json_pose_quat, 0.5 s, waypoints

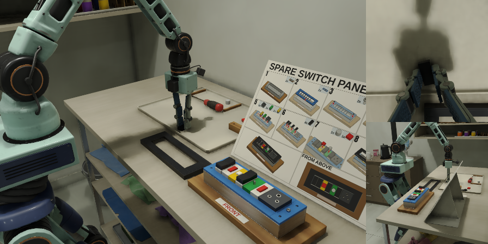R 505 28 29, 0 1 -100, 25 -97 0, 21. Base. Camera -73 -866 545, 49 76 -44, 82 -56 -6
{"arm": {"position": [0.505, 0.028, 0.029], "rotation": [0.003, -0.992, -0.124, -0.002], "gripper": 0.021}, "base": [0.000, 0.000, 0.000]}

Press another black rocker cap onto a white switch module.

{"arm": {"position": [0.519, 0.024, 0.035], "rotation": [0.002, -0.992, -0.124, -0.003], "gripper": 0.013}}
